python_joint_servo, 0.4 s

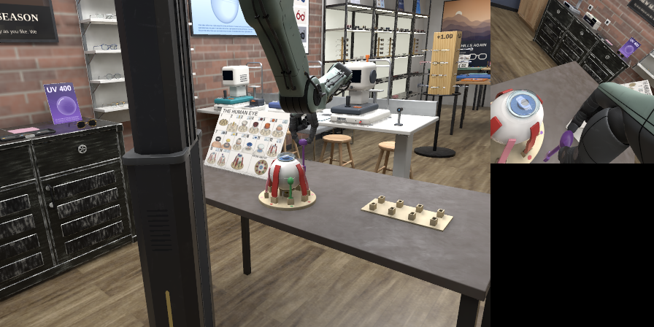R joints -60 31 70 38 -103 -88, 247 538 1004, 0 -1 -100, -92 40 0, 15, tips 19 31 148, 21 77 150, 8 54 76, -13 51 67. Torso joints 817. Base. Camera 89 -781 1314, -4 96 -29, 100 3 -4
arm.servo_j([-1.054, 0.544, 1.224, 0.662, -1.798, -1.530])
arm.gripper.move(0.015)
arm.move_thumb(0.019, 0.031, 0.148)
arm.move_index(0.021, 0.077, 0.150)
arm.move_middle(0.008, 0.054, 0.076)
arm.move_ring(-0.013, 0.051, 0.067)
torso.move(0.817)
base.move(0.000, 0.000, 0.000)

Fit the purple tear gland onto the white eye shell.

arm.servo_j([-1.170, 0.612, 1.091, 0.643, -1.887, -1.675])
arm.gripper.move(0.000)
arm.move_thumb(0.022, 0.047, 0.144)
arm.move_index(0.023, 0.062, 0.146)
arm.move_middle(0.008, 0.053, 0.076)
arm.move_ring(-0.013, 0.051, 0.068)
